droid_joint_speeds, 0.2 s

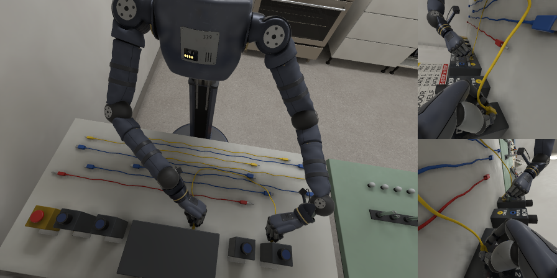R joints 44 10 -65 70 44 -34 -55, 615 75 40, 64 2 -77, -4 100 0, 0, tips 17 38 124, 17 57 125, 7 45 63, -10 44 56, -22 42 51. L joints 28 39 -18 60 92 -62 -128, 621 371 45, 64 -2 -77, 4 100 0, 0, tips 16 -37 124, 16 -57 125, 7 -45 63, -10 -43 56, -22 -42 51. Torso joints 816. Base. Camera 698 86 850, -49 -1 -87, -14 99 7

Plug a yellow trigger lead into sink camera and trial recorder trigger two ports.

[0.15, 0.00, -0.12, -0.21, 0.58, 0.09, -0.50, 1.00, 0.000, 0.000, 0.000, 0.000, 0.000, 0.000, 0.000, 0.000, 0.000, 0.000, 0.000, 0.000, 0.000, 0.000, 0.000, 0.27, -0.10, -0.05, -0.43, 0.04, -0.22, -0.33, 1.00, 0.003, -0.018, -0.012, 0.005, 0.018, -0.013, 0.000, 0.000, 0.000, 0.000, 0.000, 0.000, 0.000, 0.000, 0.000, 0.000, 0.000, 0.000, 0.00]
